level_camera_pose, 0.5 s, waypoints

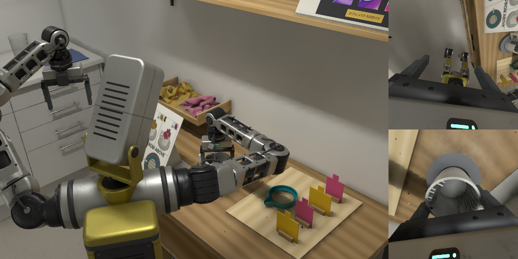R 38 934 1325, 0 100 0, -100 0 4, 97. L -420 564 1171, 0 100 0, 98 0 18, 110. Base. Camera 1026, -3 50 86, 100 6 0
R510733581500600500400500504097 L395641543500600500598500518110 B500500500

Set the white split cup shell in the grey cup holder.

R510738581500600500400500504087
